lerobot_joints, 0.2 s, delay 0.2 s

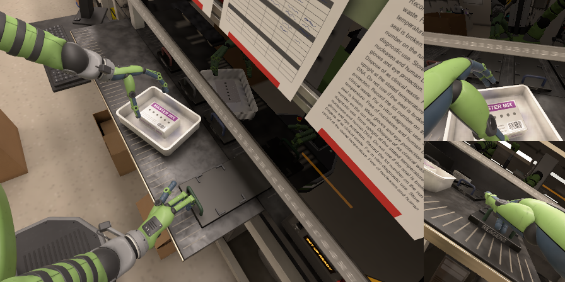R joints 9 23 -6 136 -23 -50 -11, 619 -266 1002, 55 11 -83, 81 16 56, 0, tips 73 112 91, 22 80 122, 5 82 129. L joints -53 33 -49 112 -33 -6 81, 699 77 1119, 30 -48 -82, -90 -42 -9, 117, tips 15 25 142, 23 -107 144, 6 -107 144. Torso joints 512. Camera 525 -479 1725, 36 45 -82, 85 -52 10
{"right_j1.pos": 8.6, "right_j2.pos": 23.2, "right_j3.pos": -5.7, "right_j4.pos": 136.3, "right_j5.pos": -22.7, "right_j6.pos": -49.6, "right_j7.pos": -10.7, "right_grip.pos": 0, "right_thumb_x.pos": 73.1, "right_thumb_y.pos": 111.8, "right_thumb_z.pos": 91.4, "right_index_x.pos": 22.0, "right_index_y.pos": 79.8, "right_index_z.pos": 121.8, "right_middle_x.pos": 4.8, "right_middle_y.pos": 82.3, "right_middle_z.pos": 129.2, "left_j1.pos": -53.3, "left_j2.pos": 32.6, "left_j3.pos": -48.6, "left_j4.pos": 112.0, "left_j5.pos": -33.5, "left_j6.pos": -5.5, "left_j7.pos": 81.2, "left_grip.pos": 99, "left_thumb_x.pos": 15.2, "left_thumb_y.pos": 24.6, "left_thumb_z.pos": 141.7, "left_index_x.pos": 22.7, "left_index_y.pos": -107.0, "left_index_z.pos": 144.1, "left_middle_x.pos": 5.8, "left_middle_y.pos": -107.0, "left_middle_z.pos": 144.2, "t1.pos": 511.9}

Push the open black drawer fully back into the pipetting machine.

{"right_j1.pos": 2.7, "right_j2.pos": 35.3, "right_j3.pos": -5.2, "right_j4.pos": 119.5, "right_j5.pos": -5.6, "right_j6.pos": -51.0, "right_j7.pos": -15.3, "right_grip.pos": 0, "right_thumb_x.pos": 73.1, "right_thumb_y.pos": 111.8, "right_thumb_z.pos": 91.4, "right_index_x.pos": 22.0, "right_index_y.pos": 79.8, "right_index_z.pos": 121.4, "right_middle_x.pos": 4.3, "right_middle_y.pos": 84.0, "right_middle_z.pos": 129.5, "left_j1.pos": -54.0, "left_j2.pos": 27.9, "left_j3.pos": -47.6, "left_j4.pos": 111.7, "left_j5.pos": -34.6, "left_j6.pos": -0.9, "left_j7.pos": 79.8, "left_grip.pos": 99, "left_thumb_x.pos": 15.2, "left_thumb_y.pos": 25.3, "left_thumb_z.pos": 141.7, "left_index_x.pos": 22.6, "left_index_y.pos": -106.7, "left_index_z.pos": 144.0, "left_middle_x.pos": 5.8, "left_middle_y.pos": -106.5, "left_middle_z.pos": 144.2, "t1.pos": 511.8}
